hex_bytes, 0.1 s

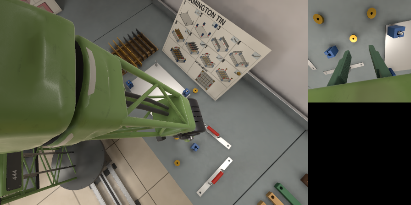R 54 612 74, 0 100 0, -69 0 72, 46. Base. Camera 1556, -7 95 31, 100 7 0

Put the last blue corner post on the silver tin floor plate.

7ED6F880B8088007D18FB800800800
